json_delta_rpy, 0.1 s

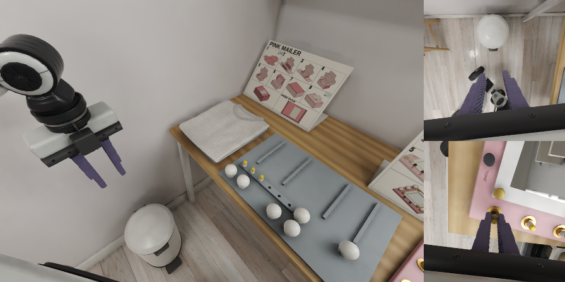R 91 -640 64, 0 0 -100, 79 -62 0, 13. L 319 303 224, 0 0 -100, 86 -51 0, 36. Base. Camera 148 19 586, 67 16 -73, 23 -97 0

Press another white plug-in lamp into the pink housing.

{"right": {"position": {"x": 0.3, "y": 0.1, "z": -2.2}, "grip": 0.00}}
